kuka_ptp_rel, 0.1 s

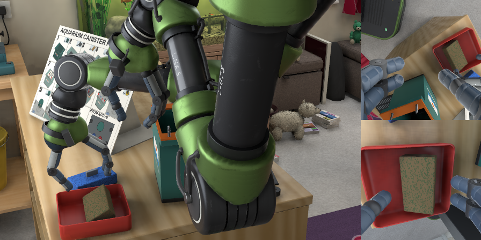R joints -20 28 65 13 -74 146, 600 -28 100, -19 -22 -96, -58 -76 29, 70, tips 0 -44 145, 12 43 147, -12 43 147. L joints -40 9 125 -32 -104 -144, 432 0 291, 0 0 -100, 98 21 0, 40, tips 0 30 146, 12 -28 146, -12 -28 147. Torso joints 767. Base. Camera -134 695 672, 51 -76 -40, -83 -55 -2

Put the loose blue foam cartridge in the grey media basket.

R: PTP_REL {A1 1.16, A2 0.59, A3 -0.64, A4 3.84, A5 -2.72, A6 -8.83}
R: GRIP(70.8)
L: GRIP(40.7)
